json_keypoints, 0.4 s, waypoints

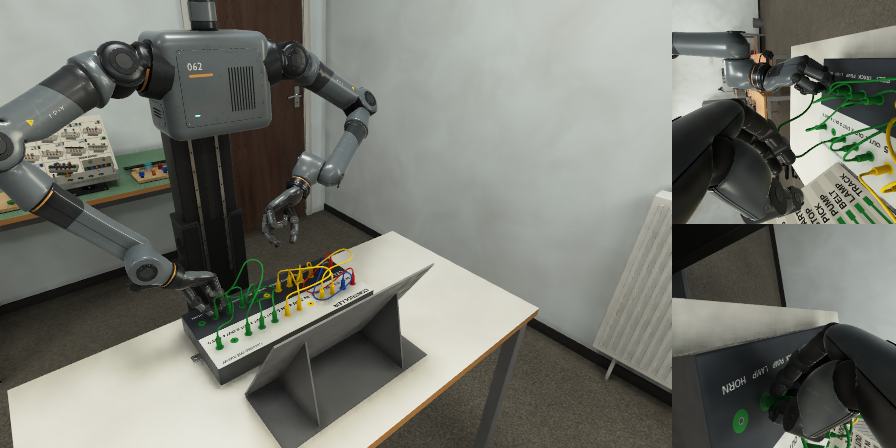R 279 -164 79, 46 24 -85, -50 87 -3, 3, tips 16 37 123, 24 55 124, 6 56 125, -14 43 56. L 331 27 243, 70 -26 -67, 35 94 0, 23, tips 16 -27 124, 25 -66 125, 6 -66 125, -13 -40 67. Base. Camera 1104 -448 763, -68 57 -46, 63 77 2
{"right": {"points": [223.9, -192.7, 181.5, 285.1, -173.7, 79.5, 273.8, -154.1, 78.9], "thumb": [16.0, 36.6, 122.8], "index": [24.2, 55.2, 124.3], "middle": [5.6, 56.1, 124.7], "ring": [-13.6, 42.9, 56.3]}, "left": {"points": [248.0, 58.7, 323.5, 338.9, 47.5, 243.1, 324.0, 7.4, 243.2], "thumb": [16.4, -27.1, 123.6], "index": [25.3, -66.4, 124.5], "middle": [5.6, -66.3, 124.9], "ring": [-13.1, -40.1, 67.3]}, "base": [0.0, 0.0, 0.000]}

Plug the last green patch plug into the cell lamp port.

{"right": {"points": [225.0, -192.7, 172.1, 285.3, -173.0, 69.8, 275.3, -155.6, 69.2], "thumb": [19.5, 60.7, 112.0], "index": [23.3, 43.5, 119.6], "middle": [5.6, 43.5, 118.5], "ring": [-13.5, 43.0, 56.4]}, "left": {"points": [249.1, 58.7, 323.4, 339.9, 47.4, 242.9, 325.1, 7.6, 243.0], "thumb": [16.5, -27.1, 123.8], "index": [25.4, -66.7, 124.9], "middle": [5.6, -67.0, 125.2], "ring": [-13.1, -40.2, 67.4]}}
